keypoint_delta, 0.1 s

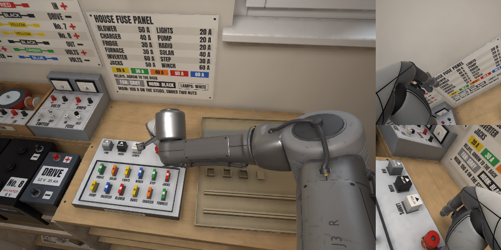R -122 634 449, -1 100 -3, -45 2 89, 56, tips 11 5 134, 16 108 136, 7 47 80, -11 44 71. L -247 92 437, 0 100 0, -2 0 -100, 104, tips 9 10 133, 25 -112 135, 7 -113 135, -11 -113 131. Base. Camera 711, -2 76 65, 100 3 0

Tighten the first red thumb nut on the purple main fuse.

R500500500497500506503500494t502508500i500503500m500500499r500500500 L500500500 B500500500
